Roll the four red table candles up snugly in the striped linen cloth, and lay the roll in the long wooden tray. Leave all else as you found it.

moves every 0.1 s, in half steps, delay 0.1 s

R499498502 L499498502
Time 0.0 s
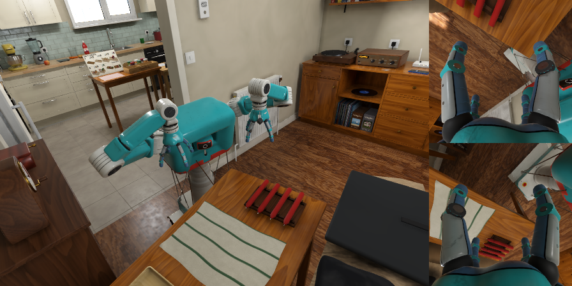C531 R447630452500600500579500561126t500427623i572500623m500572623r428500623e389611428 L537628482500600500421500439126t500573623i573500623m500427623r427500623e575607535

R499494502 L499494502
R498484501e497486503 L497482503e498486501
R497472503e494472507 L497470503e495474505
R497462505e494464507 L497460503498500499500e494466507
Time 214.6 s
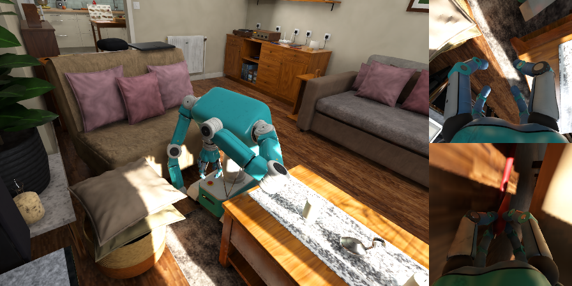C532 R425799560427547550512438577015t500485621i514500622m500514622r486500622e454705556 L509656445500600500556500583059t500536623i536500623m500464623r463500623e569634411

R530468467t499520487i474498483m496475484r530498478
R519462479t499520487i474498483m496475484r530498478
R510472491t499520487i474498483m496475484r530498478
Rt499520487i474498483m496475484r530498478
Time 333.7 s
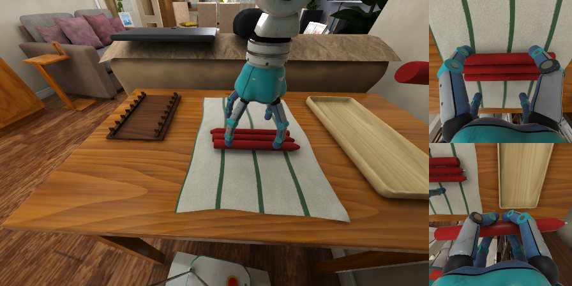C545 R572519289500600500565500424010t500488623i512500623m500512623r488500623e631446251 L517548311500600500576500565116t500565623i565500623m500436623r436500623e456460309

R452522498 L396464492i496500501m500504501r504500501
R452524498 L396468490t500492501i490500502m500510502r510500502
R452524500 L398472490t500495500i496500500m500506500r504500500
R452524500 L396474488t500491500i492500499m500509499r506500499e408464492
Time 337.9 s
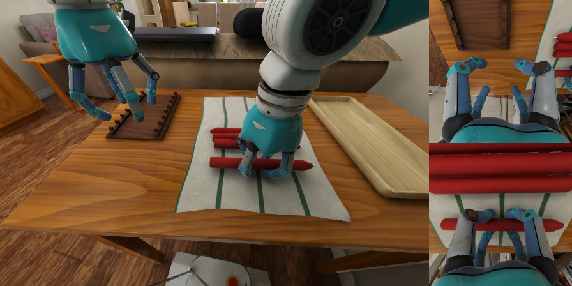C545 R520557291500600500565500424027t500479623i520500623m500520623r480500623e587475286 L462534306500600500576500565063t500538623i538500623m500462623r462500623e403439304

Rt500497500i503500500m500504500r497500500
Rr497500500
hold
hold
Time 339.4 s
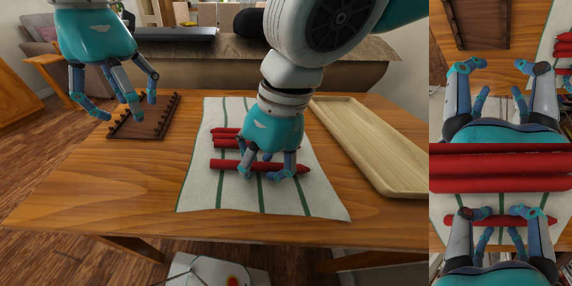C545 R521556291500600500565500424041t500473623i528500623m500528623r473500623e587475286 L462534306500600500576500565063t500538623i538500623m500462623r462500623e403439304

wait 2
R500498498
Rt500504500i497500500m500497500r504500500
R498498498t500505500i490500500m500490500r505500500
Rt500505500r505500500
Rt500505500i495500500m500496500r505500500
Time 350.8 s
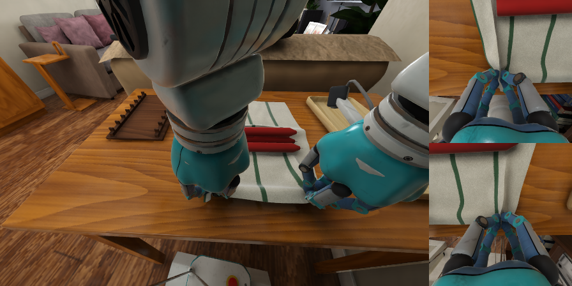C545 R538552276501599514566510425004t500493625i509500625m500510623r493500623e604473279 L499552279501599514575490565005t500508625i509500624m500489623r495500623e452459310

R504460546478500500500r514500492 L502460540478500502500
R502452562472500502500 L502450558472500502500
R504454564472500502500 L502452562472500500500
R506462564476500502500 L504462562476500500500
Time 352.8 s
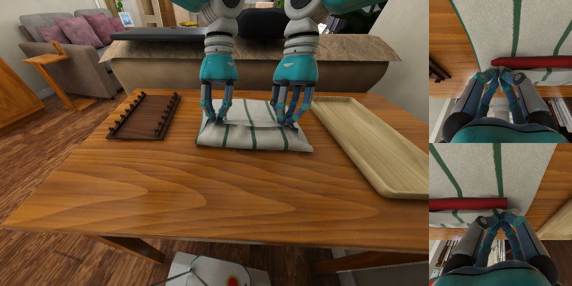C545 R541551320498593462566473430004t500493625i509500625m500510623r493500623e585477286 L501551323498593463575526561005t500508625i509500624m500489623r495500623e443474312

hold
hold
hold
hold
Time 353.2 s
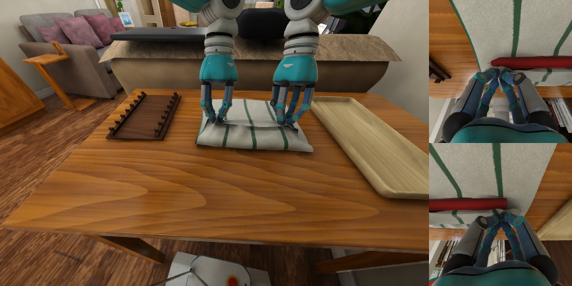C545 R541551320498593463566474430004t500493625i509500625m500510623r493500623e585477286 L501551323498593463575526561005t500508625i509500624m500489623r495500623e443474312

hold
hold
R500496500498500500500
hold
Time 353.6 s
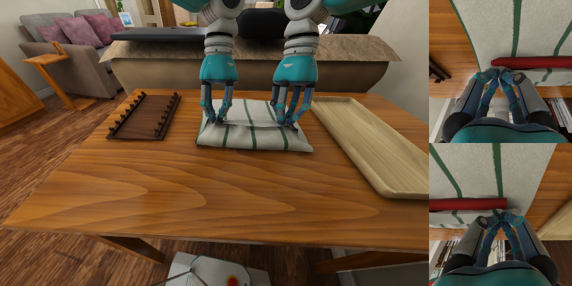C545 R542551320498593463566473430004t500493625i509500625m500510623r493500623e585477286 L501551323498593463575526561005t500508625i509500624m500489623r495500623e443474312

R500498498
hold
hold
hold
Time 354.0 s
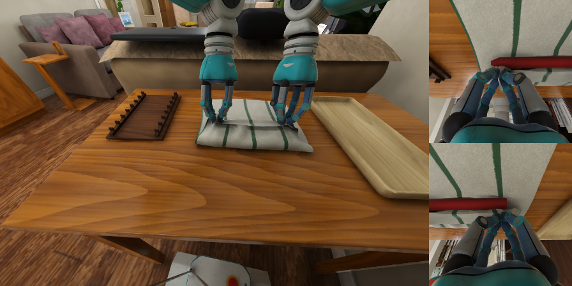C545 R542551320498592462566473430004t500493625i509500625m500510623r493500623e585478286 L501551323498593463575526561005t500508625i509500624m500489623r495500623e443474312

hold
hold
R500496508494500500500 L500496508492500502500
R500496518486500500500 L502496516484500502500
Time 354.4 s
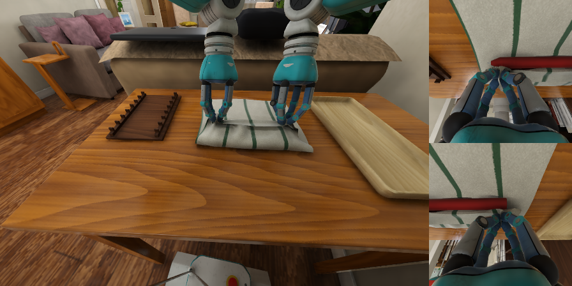C545 R542551320498592461566472430004t500493625i509500625m500510623r493500623e585478286 L501551323498593463575526561005t500508625i509500624m500489623r495500623e443474312

R500498520482500500500 L502496520482500502500
R502496516484500502500 L500494518484500500500t500487493m500512494r513500492
R502492510490500502500t500504496i490500493m500495496r506500495 L500492510490500500500t500495496i492500494m500505496r504500496
R502492508t500489498i508500497m500509499r489500499 L500494506496500500500t500511499i508500498m500492500r488500500
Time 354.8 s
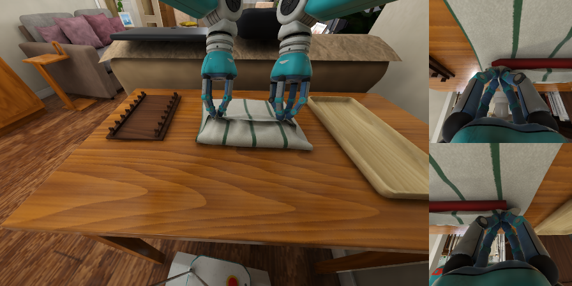C545 R542550324496587450566465434004t500493625i509500625m500510623r493500623e573481287 L502550327497587451575535557005t500508625i509500624m500489623r495500623e450479310

R502494508t500481499i519500498m500518500r479500500 L500494506t500518499i519500499m500482501r476500500
R500494506t500478499i522500499m500520501r477500500 L502494506t500521499i522500500m500481501r475500501
R500494506t500486500i516500501m500514502r484500501 L502492506i515500501m500487501r483500501
R500492506502500500500t500494500m500506501 L500490508502500500500t500506500
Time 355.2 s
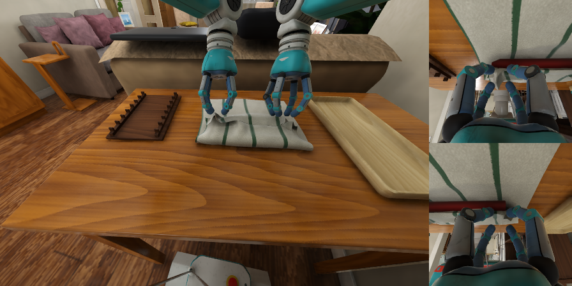C545 R542549326496586450566465434040t500473623i526500623m500526623r475500623e568482287 L502549329497587450574535557040t500527623i526500623m500473623r475500623e453480309

R498482512514500498500i502500500 L500480514514500500500
R500468518526500498500r499500500 L502468518526500498500r499500500
R500460520534500498500 L504458520534500498500
R498460518534500498500 L502458518534500498500
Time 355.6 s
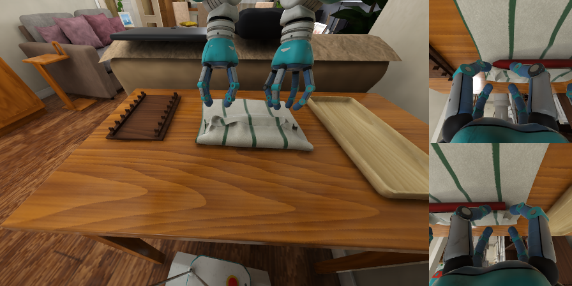C545 R542545330498592462566473430046t500470623i530500623m500530623r470500623e573478288 L502545333497593462575527561046t500530623i529500623m500470623r470500623e450475310

R498472510520500500500 L502472510520500498500
hold
R500498500 L500498500
R500498500500500500500 L500498498500500500500
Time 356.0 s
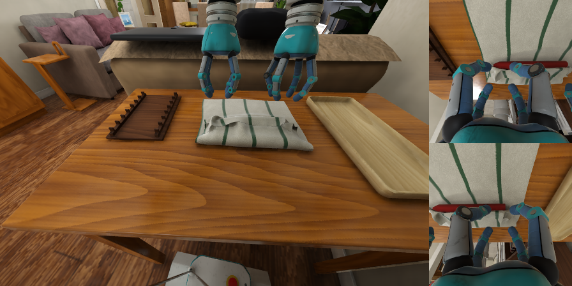C545 R542541333498596474566481427046t500470623i530500623m500529623r470500623e581471288 L503541336498597474575518564046t500530623i529500623m500470623r470500623e445467312

hold
R500498494m500499500 L498498494500500498500t500499500i499500500m500501500r502500500
R500506476t500504499i495500499m500493498r506500499 L490506474500500488500t500495498i493500498m500507498r507500498
R500514458t500504500i497500500m500496500r503500500 L482516448500500476500t500499500i499500500m500501500r501500500
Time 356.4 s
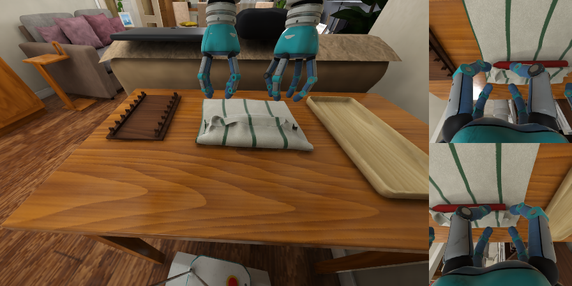C545 R542542332498596474566481427045t500470623i530500623m500529623r470500623e581471288 L502541334500597474575517563045t500529623i529500623m500471623r471500623e445467312

R500514448t500503499i497500499m500496499r503500499 L478520434498500470500m500500501r500500501
R500512446t500506499i492500498m500492498r508500498 L480520432498500468500t500501501i502500501m500498501r498500501e412508500
R500512450502500500500t500500501i501500500m500499500r500500501 L482518438498500470500
R500512458t500503499i496500499m500495499r504500499 L482518446498500476500
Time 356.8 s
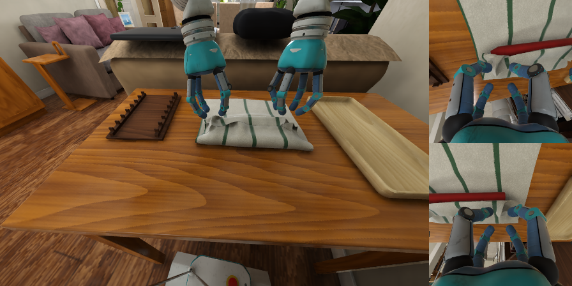C545 R542545322498596474566481427035t500475622i525500622m500523622r475500622e590471285 L499545322519595474577503563043t500528623i528500623m500472624r472500624e426468313

R500514470t500500501i500500501m500502501r500500501e512498496 L488518462498500484500
R500514484t500503499i497500500m500497499r504500499 L494518480498500490500
R500514494t500507498i491500498m500491497r509500497 L498518494
R500516496t500500501i501500501m500503501r499500501 L498518498
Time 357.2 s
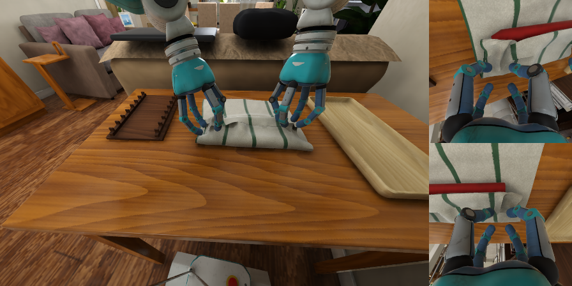C545 R542549316498597475566482427029t500477622i522500622m500520622r478500622e594471284 L497551314532591472577493564043t500528623i528500623m500472623r472500624e416471312

R500508498m500505502 L500510498
hold
R498498498t500498500
hold
hold
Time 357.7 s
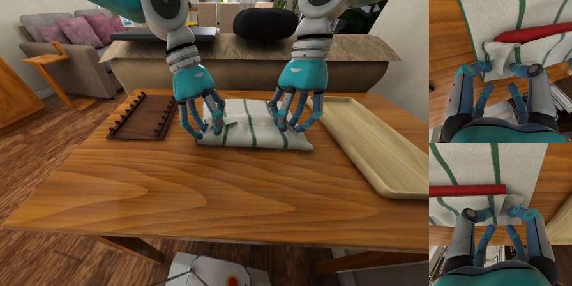C545 R542551315498597474566482427033t500477623i523500623m500523623r477500623e593472284 L497553314532591472577493564043t500528623i528500623m500472623r472500624e416473312

hold
R500498502t500503499i497500499m500497499r504500499 L500496504t500498499i497500499m500503499r504500499
R500498506t500507497i490500496m500490496r510500496 L502496508t500494498i492500497m500509497r509500497
R500498508t500511495i485500493m500484493r516500493 L502496508t500495500i495500500m500505500r505500500
R500500506t500510496i486500494m500486494r514500494 L500498506t500493501i493500501m500507501r507500501
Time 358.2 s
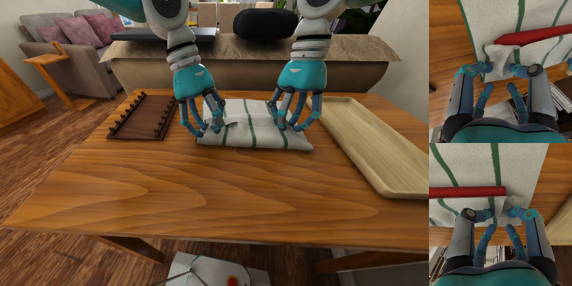C545 R542551316498597474566482427027t500479622i520500622m500520622r480500622e593473284 L497553315532591472577493564037t500526622i525500622m500475622r475500623e417473312

R500500504 L500498506t500490501i491500501m500509501r509500501
R500498504t500501501i499500501m500499501r501500501 L500496506t500495500i496500500m500504500r505500500
R500498504t500496505i507500506m500506506r494500506 L502496504t500494500i495500500m500506500r506500500
Ri506500506 L502498504t500495500i495500500m500505500r505500500
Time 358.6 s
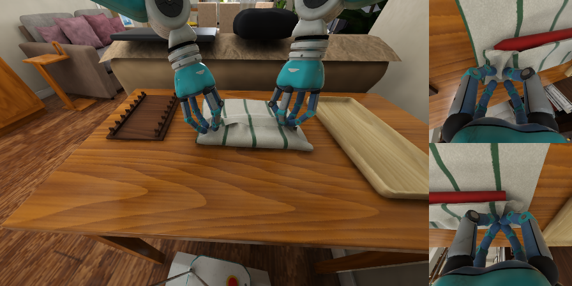C545 R542552318498597474566482427007t500488619i509500617m500509617r492500617e592473285 L497552317531591472577493564020t500516623i517500623m500483623r483500623e417474312

R500498500t500499503i503500504m500502504r498500504 Lt500495500m500505500r505500500
Rt500503501i498500502m500498502r502500502 Lt500495500i495500500m500506500r506500500
Rt500505500i496500500m500496500r504500500 L500496498t500495500i495500500m500506500r506500500
R500494500t500505500i495500500m500494500r506500500 L500494500t500495500i495500500m500506500r506500500
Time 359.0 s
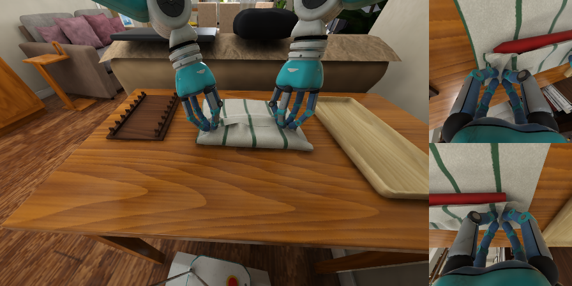C545 R542552318498597474566482427014t500486623i514500623m500513623r487500623e591473285 L497553318532591472577493564009t500511623i513500623m500488624r489500624e418474312

R500488504t500505500i495500500m500494500r506500500 L500488504t500494500i494500500m500506500r506500500
R500482508t500505500i495500500m500495500r505500500 L500482506t500494499i493500499m500507500r508500501
R502480508t500506500i495500500m500493500r507500501 L500480508t500492498i492500499m500509500r509500500
R502480508t500507499i493500499m500492501r508500501 L498480508t500496498i490500500m500511499r510500498
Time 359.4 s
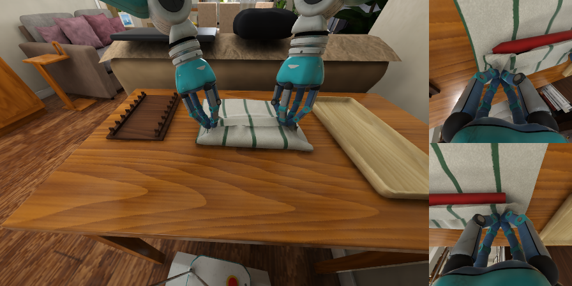C545 R542550319498597474566482427003t500491624i509500624m500508624r492500624e591473285 L497551318532591472577493564003t500508625i510500625m500491626r492500626e417473312

R502486504i491500501m500491500r509500500 L500486504t500491495i488500494m500513493r515500494
Rt500503498i490500500m500490498 Lt500486492i481500488m500521489r523500489
R500496498t500508496i489500496m500489496r511500496 Lt500482490i477500483m500526484r528500485
Rt500513494i483500488m500483492r517500492 Li478500485m500526485
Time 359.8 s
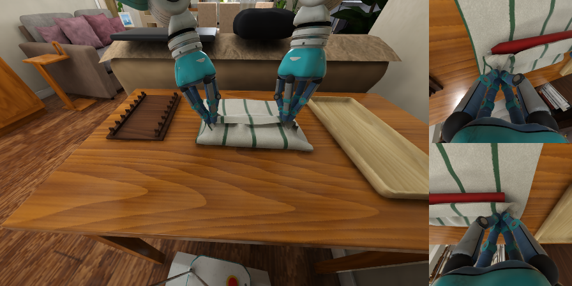C545 R542548321498597474566482427001t500492626i509500628m500506628r495500627e591471285 L497548320531591472577493564000t500507625i509500626m500493627r493500628e417472312

Rt500517491i478500483m500476486r524500487 Lt500484491
Rt500516490i477500482m500475485r525500485
Ri477500484r525500486
Rt500515491
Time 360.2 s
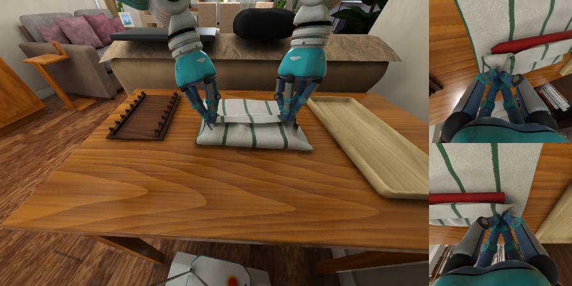C545 R542547321498597474566482427000t500494624i509500626m500506628r495500627e591471285 L497548320532591472577493564000t500506625i509500626m500494627r496500627e417472312

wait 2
R500488502490500500500i477500485m500475486 L500488508492504508500m500524486r524500487
R500478506480500500500t500514492i478500486m500476487r524500487 L502478516482506514500t500485491i478500486m500523486r523500487
R500476508478500500500r523500487 L504474518480506516500t500486492i479500487m500523487
R500476508478500502500i479500486m500477487r522500488 L504474518480506516500m500522487r522500488
